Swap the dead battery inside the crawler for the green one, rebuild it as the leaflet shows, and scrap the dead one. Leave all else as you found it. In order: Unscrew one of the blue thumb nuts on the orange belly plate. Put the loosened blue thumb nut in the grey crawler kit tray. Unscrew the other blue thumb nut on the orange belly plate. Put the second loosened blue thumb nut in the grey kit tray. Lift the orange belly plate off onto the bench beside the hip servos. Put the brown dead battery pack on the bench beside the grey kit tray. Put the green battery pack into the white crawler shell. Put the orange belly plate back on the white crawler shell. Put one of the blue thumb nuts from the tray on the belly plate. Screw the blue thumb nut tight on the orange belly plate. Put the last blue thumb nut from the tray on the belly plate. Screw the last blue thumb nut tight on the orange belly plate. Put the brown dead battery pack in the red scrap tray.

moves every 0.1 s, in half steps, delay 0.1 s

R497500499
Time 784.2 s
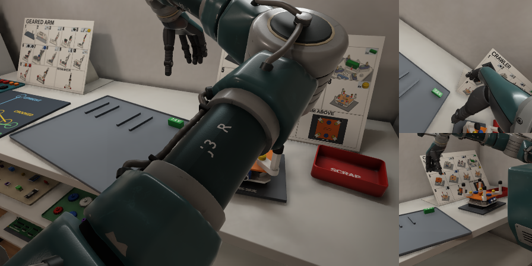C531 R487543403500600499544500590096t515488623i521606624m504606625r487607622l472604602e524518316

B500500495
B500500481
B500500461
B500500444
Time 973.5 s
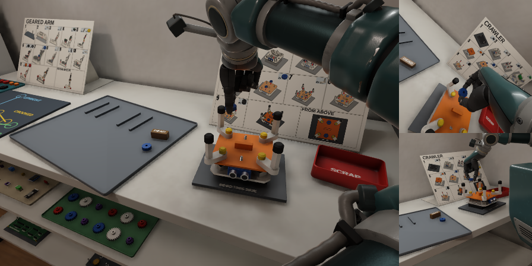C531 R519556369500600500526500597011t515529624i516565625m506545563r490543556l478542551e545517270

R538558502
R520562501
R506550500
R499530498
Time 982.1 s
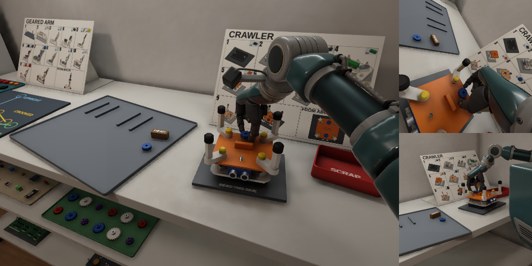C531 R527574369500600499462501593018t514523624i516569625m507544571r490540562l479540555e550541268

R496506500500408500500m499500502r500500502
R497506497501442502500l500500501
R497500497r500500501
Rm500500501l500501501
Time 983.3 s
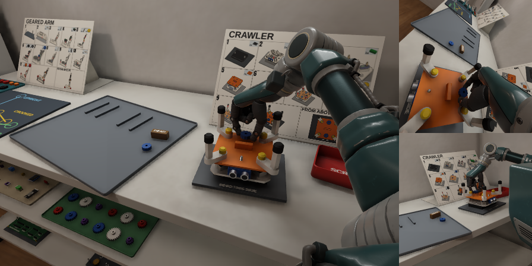C531 R527574369500600500424500565012t515527625i515566626m506544574r490540566l479539559e546547278

R498500501500562500500t501512496i501490497
R497500499500590500500t502512497m500500497r500500497
R497498499502602499500t502512497m500500497r500500497l501500498
R496500500500602500500t502513497i502489497m500500497l501500498
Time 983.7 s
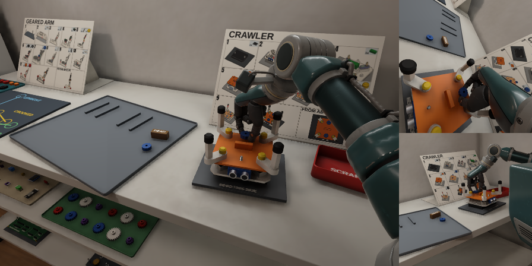C531 R527575369501600499462501592010t514529624i515565625m506544570r490540563l479539556e549546270

R496500500501602502500t502515496i502487496m500500497r500500497l500500498e502488499
R496500500501606502500m500500497r500500497l500500498
R496500500502610499500t503515496m500500497l500500498
R496500500500616500500m500500497r500501497l500501498
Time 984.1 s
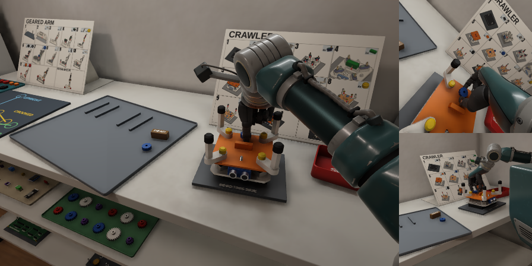C531 R527575368500600500533500594010t514529624i515564625m506544567r490540559l479539554e550543269

R496500500500622500500e460476583
R496500500498626501500t504515496m500501498l500501499e448464592
R496500500497620499500e442440586
R497498499499578498500r499501499l500501499
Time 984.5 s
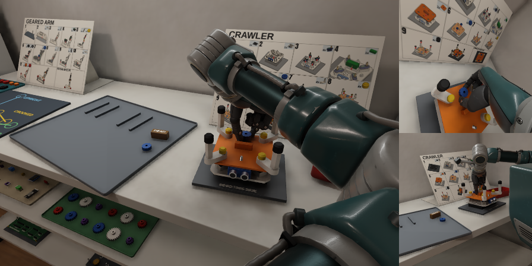C531 R527575368499600501593500537010t514529624i515564625m506544564r490541557l479540552e543537283

R497498499499532498500
hold
Rm500500499r500502499l500501500e497494503
hold
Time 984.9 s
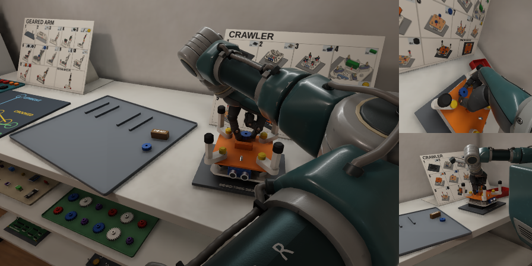C531 R526575368500600501599499515011t514529624i515564625m506545563r490542556l478541551e538532289

hold
R497498499498488501500t503512497i502490497e503486492
R497498499498470501500t501504499i501497499e512474476
R498496501500432500500t500499500i500501500r500499500
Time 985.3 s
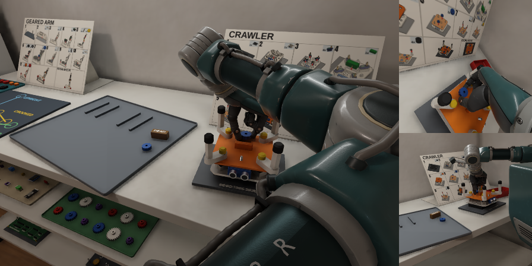C531 R526575368500600500598500520011t515529624i515565625m506545562r490543556l478542551e538530289

R496494501500398500500t499499500i500501500
R498494501500380500500t499498500i500501500
R498496501500380500500t499498500i500502500
R496498501500386500500t500498500i500502500
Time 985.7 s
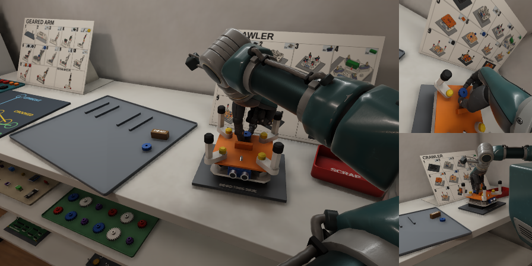C531 R527574368500600499562501578014t515527624i515567625m506545562r490542556l478542551e546530276

R496498501500394500500t500497500m500500502r500500501l500499501
R498500501502398499500m500499506r500499502l501498503
R498500501501400502500i500501500m500499509r500499506l501498506
R498500501501402502500m500499507r500499504l500499503
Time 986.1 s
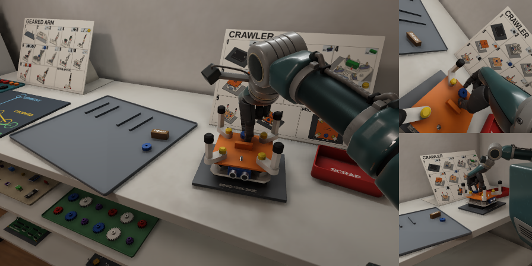C531 R527574369501600500492500600017t514524624i515569625m506544566r490542557l478541553e550537267

R496500501500400500500t501500500m500500505l500500502
R496504501500398500500r500498503l500500502e473550562
R496504500500414500500m500500502
R495506498501450502500m500500502r500499503
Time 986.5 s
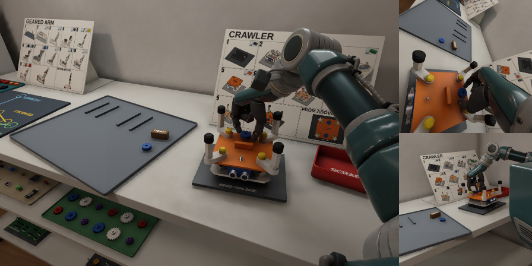C531 R526575369500600500426500567018t515524624i515570625m507543573r490539563l478540557e546547277

Rr500500502l500500502
hold
Rr500501501
Rr500501501l501499501
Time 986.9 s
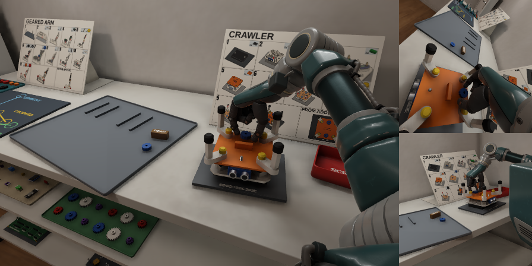C531 R526575369500600501421499561018t515524624i515570625m507543574r490540565l478540559e545547278

Rt500502500
R498498501499502498500t500505500i500496500
hold
R498498501499504498500t500504500
R496500500500506500500t500499500i500496500
R496500500500514500500
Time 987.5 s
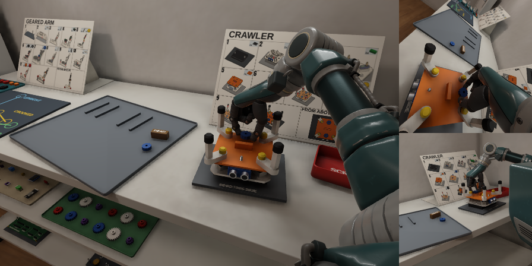C531 R527575369501600500422500562013t515527624i515567625m507543574r490540566l479539560e545547278

R497500499500524500500t500501500i500498500
R500500500500552500500t501508499i501497499m500500499l500500499
R500500500500582500500t501514497i501490497m500500497r500500497l500500497
R497500499500600500500t502517495i502486495l501500497
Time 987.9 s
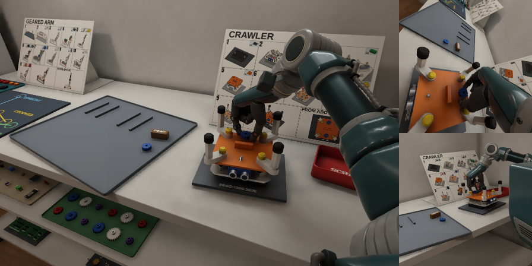C531 R527575369501600500436501576012t515527625i515565625m507543574r490540566l479539560e547547274

R495500498502602499500m500500497r500500497
R496500500503602501500i502485496m500500497r500500497l501501497
R496498500501604502500t503515496i502485496m500500497
R494498500500608500500m500500497r500500497
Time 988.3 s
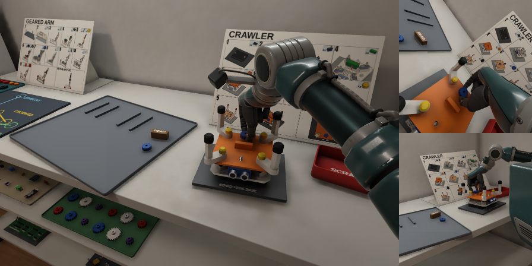C531 R527575369501600500500500600010t514529624i515564625m507543570r490540562l479539556e550543267

R496500500499614498500m500500497r500500497l500500498
R496500500499620498500
R496498500500602500500m500500497r500501497l500500498
R496498500499572498500
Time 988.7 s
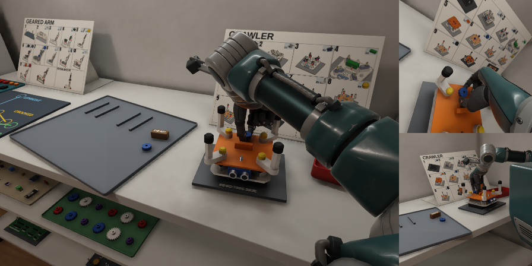C531 R527575368500600500571500570010t514529624i515564625m507544567r491540559l479540553e546539277

R497500497499550498500
R495500498499544498500t505516496m500501498r499501499l500501499e477490535
R496500500498542501500e478476530
R496498500498542501500e475462529
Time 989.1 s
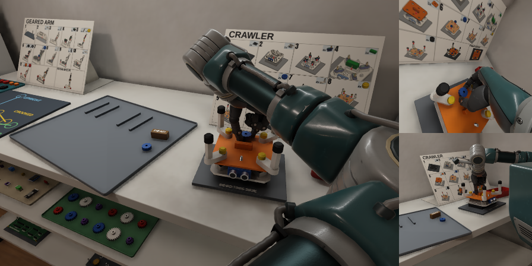C531 R527575368501600501594499534010t514529624i515564625m507544564r490541557l479540552e541537286

R497498499498530501500r500502499l500501499
hold
hold
R496498500500488500500t503514496i502487496e503482492
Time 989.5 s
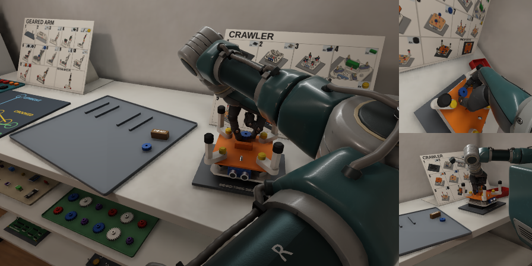C531 R526575368500600500599500514010t515529624i515564625m507545563r490543556l478542551e538533290

R496498501499470498500t501506499i501494499e512470476
R496496501500432500500t499500500i500501500
R496496501498396501500t499499500
R498496501500378500500t500498500i500501500
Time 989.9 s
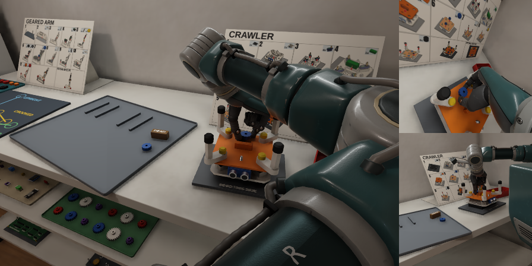C531 R526575368500600499593500536011t515529625i515566626m507545563r490543556l478542551e541529285

R499496503500376500500t500497500i500501500
R499496503500384500500t500496500i500503500
R499498503501392502500
R498498501501398502500m500499505r500500503l501498503
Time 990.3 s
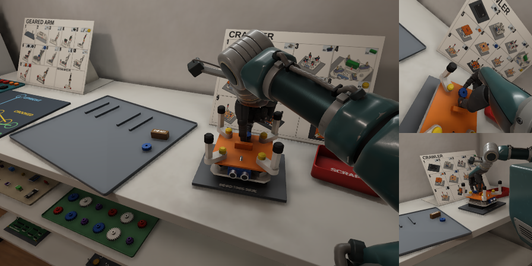C531 R527574369501600499534501594016t514526625i515568626m507545563r490543556l478542551e549535269

R498500501501402502500m500498507r500498506l501498505
R498500501501402502500m499499509r500496505l500499504
R496502501500398500500m499500503r500498505l499501504
R496504500500394500500m500500502r500501503l500499504e471544568
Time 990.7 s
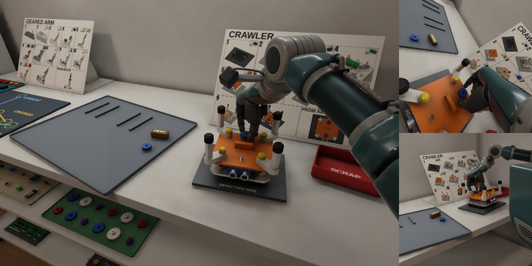C531 R527574369500600499457501590018t514524625i515570626m506543571r490540561l478540555e549543271

R496504500500418500500m500500502r500501503
R496504500501458502500r500500502l501499502
hold
Rm500501502r500499501
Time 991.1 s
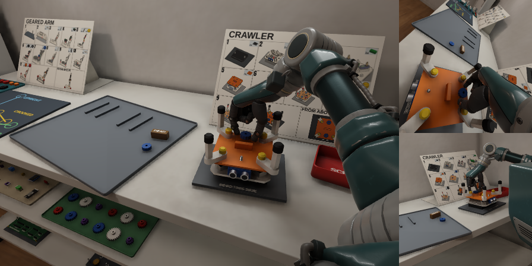C531 R526575369500600500421500562018t514524625i515570626m506543572r490541564l478539559e545547278

R497500499499500498500r500500501l500500501
hold
Rt500504500i500495500
Rt500506500i500494500
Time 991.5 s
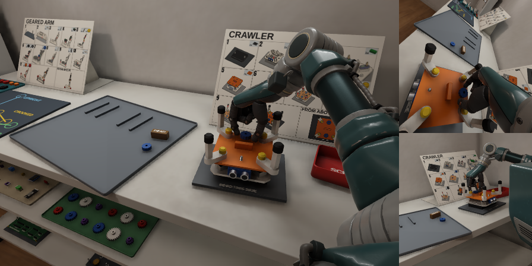C531 R526575369500600500421500561018t514524625i515570626m506543574r490540566l478539560e545547279

R497498499500502500500i500493500
R497498499500506500500t500501499i500497499
R498500501500510500500t501506498i501493498m500500499r500500499l501500499
R498500501499514498500t502512496i502488496m500500497r500500497l501500497
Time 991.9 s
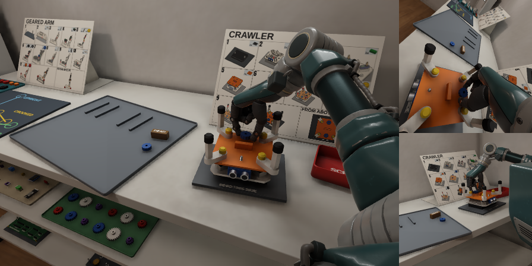C531 R526575369500600500423500563013t514527624i515565626m506544574r490540566l478539560e546547278

R498498501499528498500t502516495i502485495
R497498499500558500500m500500497r500500497l501500497
R497500499502588499500t502515496i502486496m500500497r500500497l501500497
R497498499502600499500m500500497
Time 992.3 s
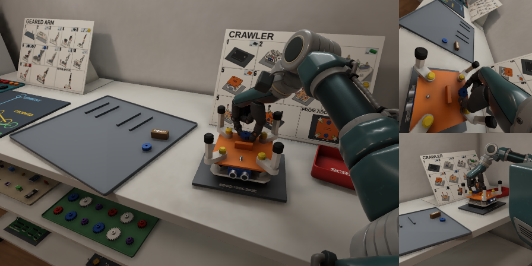C531 R527575369501600499438501578010t514528624i515563625m507544571r490540563l479539557e547547274

R497500499502602499500m500500497r500500497l500500498
R496500500500602500500m500500497r500500497l500500498
R496500500500604500500e496488517
R496500500500608500500m500500497r499501498l500501498
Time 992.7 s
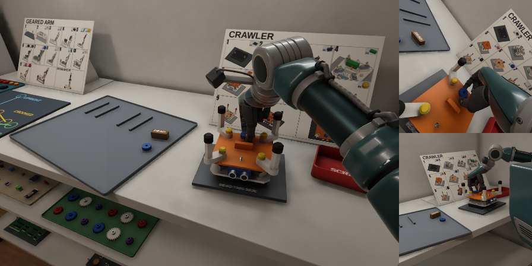C531 R527575369500600499513501599010t514528624i515564625m507544567r491540559l479539554e550543269

R495500498500616500500
R495500498500622500500t504515496m500500497e465474574
R495502498499626498500m500501498r500501499l500501499e450470591
R495502498499622498500e442444588
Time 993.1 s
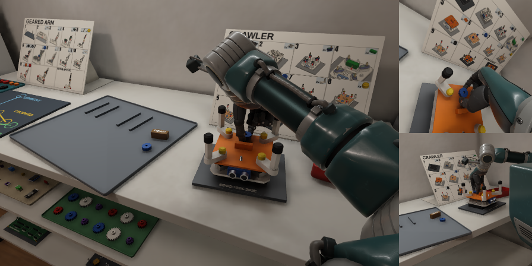C531 R527575368499600500574500567010t513529624i515564625m507544564r490541557l479540552e546540278

R495500498497584499500e458450556
R497500497497536499500r500501499l500501499
hold
hold
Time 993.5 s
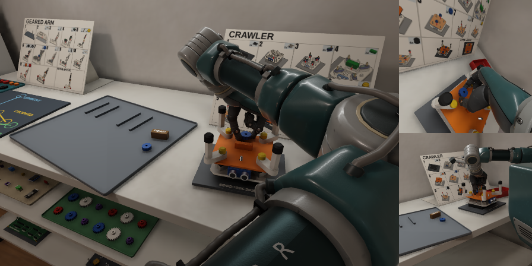C531 R527575368501600501599499515011t514529624i515564625m507545563r490542557l478541551e538532289

hold
hold
hold
R495500498
hold
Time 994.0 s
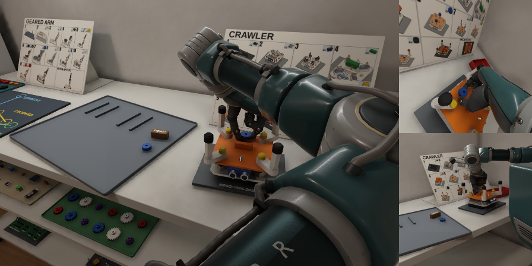C531 R527575368501600500599499515011t515529624i515564625m507545563r490542556l478542551e538532290

hold
hold
R496500500500488500500t501508498i501492498e504486490
R498498501500470500500t500501500i500499500e512474476
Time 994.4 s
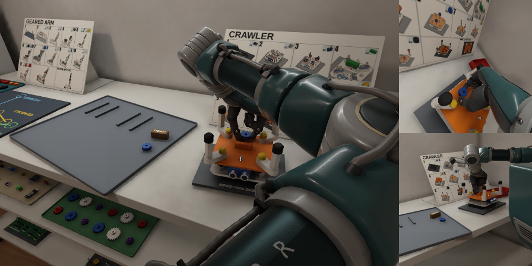C531 R526575368501600500599499517011t515529624i515565625m507545563r490542556l478542551e538531289

R498498501498432501500t500499500i500501500
R499496503498398501500t499498500i500501500
R498496501500378500500t499498500i500501500
R498496501500376500500t499497500i500502500
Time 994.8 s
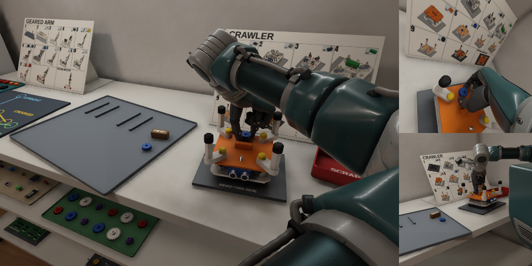C531 R526575368500600499577501563014t515527624i515567626m507545563r490542556l478542551e543529280

R496496501500382500500
R497496503503392501500i500502499
R499498503503398501500m500500501r500500501l500500501
R501498502501402502500i500501500m500499505r500500503l500498504
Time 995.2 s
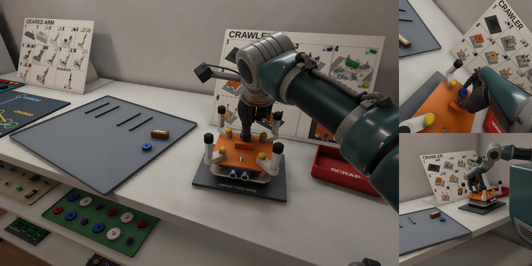C531 R526574368501600499508501600017t515525624i515569625m507545563r490542556l478542551e550536267

R499498503501402502500t500499500m500498507r500499504l500499503
R496500501500400500500m500499507r500498507l501498505
R496504501500398500500m499500506l501500503e472546565
R496504500500418500500r500500504l500500503
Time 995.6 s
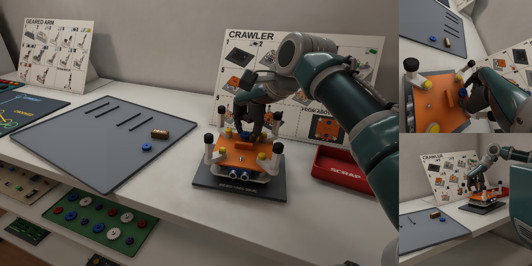C531 R527574369501600499442501581017t515524624i515570626m507543570r490541562l478540555e549543271

R497504499500456500500r500500502l500500502
R499498496500486500500m500500502r500500502
hold
Rl501500501
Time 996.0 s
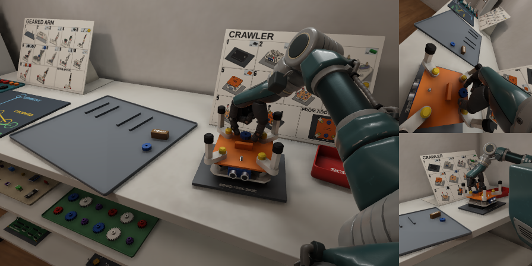C531 R526575369500600500421500561018t515524624i515570626m506543574r490540565l478540558e545547278

Rt500504501i500494500l501499502
R496500501499502498500
R498500501499504498500t500504500i500494500
R498500501499506498500i500497499
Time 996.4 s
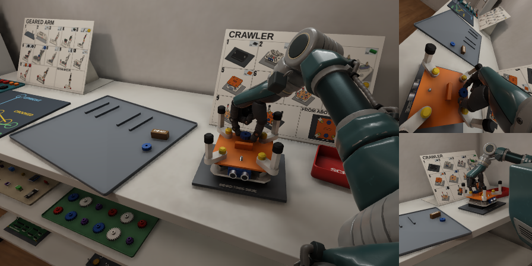C531 R526575369500600500421500562013t515527625i515566626m506543574r490540566l479539560e545547278

R498500501500510500500t501508498i501492498m500501499r500500499l500500499
R498500501500518500500t501514496i502486496m500500497r500500497l500500497
R497500499500540500500t502517495i503484495l501500497
R497500499502572499500i502485495m500500497r500500497
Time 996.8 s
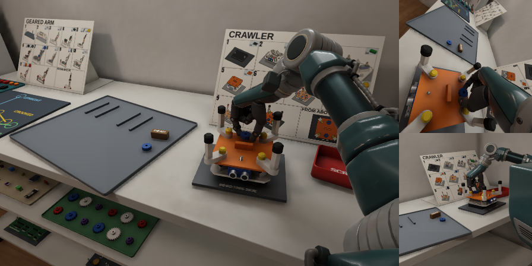C531 R526575369500600499428501570010t515528624i515564625m506543572r490540564l479539558e546547277

R497500499502594499500m500500497r500500497l501501497
R497500499502600499500m500500497
R497502499500602500500m500500497r500500497
R496502500500604500500m500500497r500500497l500500498e500484504
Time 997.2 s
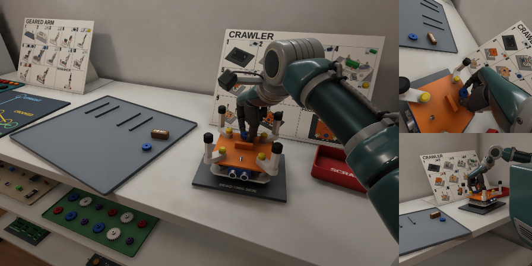C531 R527575369501600500484500599010t514529624i515564625m506543569r490540561l479540555e550545268

R496502500500606500500
R497502499500612500500m500500497r500501497l500500498
R497502497500618500500
R497502497500624500500e458476583
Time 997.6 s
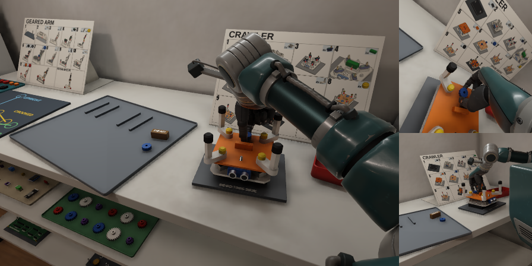C531 R527575368500600500565500576010t514529624i515564625m506544565r491541557l479540552e547540275

R495502498500626500500t504515496m500501498r499501499l500501499e447462590
R494502496497610499500e448444575
R497502497497564499500
R497500497m500501499r500502499l500501499
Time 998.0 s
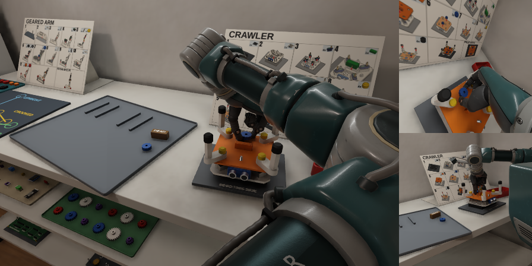C531 R527575368500600501598500518010t514529624i515564625m506545563r490542557l479541551e540534288

hold
hold
hold
R496500500499488498500t501509498i501491498e502480493
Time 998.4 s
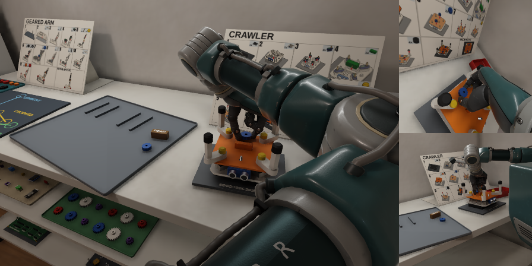C531 R527575368500600500599500515011t515529624i515564625m506545563r490543556l478542551e538532289

R496500501499470498500t500502500i500498500e510470477
R498498501498432501500t500499500i500501500
R499498503499398503500t499498500i500501500
R499496503500380500500t499498500i500501500
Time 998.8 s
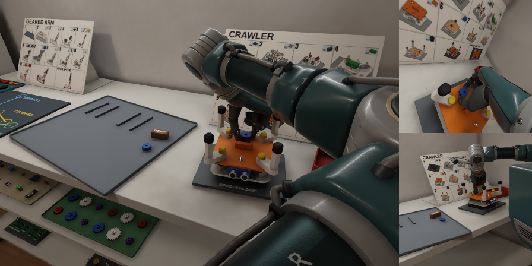C531 R526575368500600499589500546013t516528625i515566626m506545563r490543556l478542551e541528284

R496496501500378500500t499498500i500502500
R496496501500386500500t499497500i500503500
R498496501501394502500t500498500
R499498503503398501500m500499503r500498502l500499502
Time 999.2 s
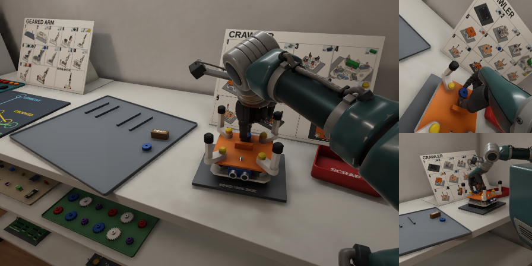C531 R527574368501600498527501596017t515525624i515568626m506545563r490543556l478542551e549534269

R499498503503400501500m500498507r500499504l500498505
R498498501501402502500m500498507r500498507l500499504
R496500501500400500500m500498505
R496502501500398500500m500499504r500500504l501498503e473548562
